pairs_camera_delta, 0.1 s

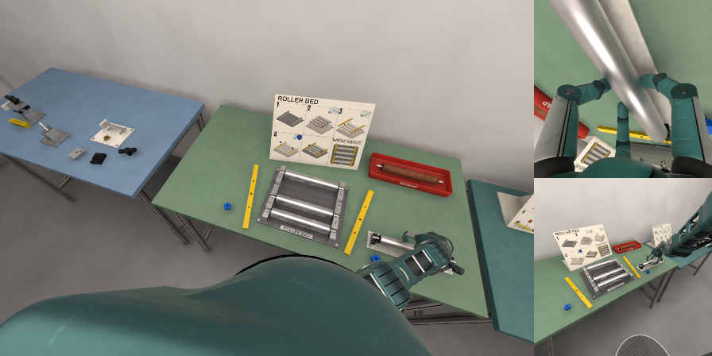R 539 250 823, 11 26 96, -97 23 5, 44, tips 0 -26 153, 32 19 154, -23 14 153. Base. Camera 861, 0 -56 -83

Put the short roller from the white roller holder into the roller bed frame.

position x=+1 y=-3 z=+1 grip=-16 thumb thumb_x=+0 thumb_y=+9 thumb_z=-1 index index_x=-3 index_y=-2 index_z=-1 middle middle_x=+9 middle_y=-5 middle_z=-1 | base forward=+0 left=+0 turn_left=+0.0
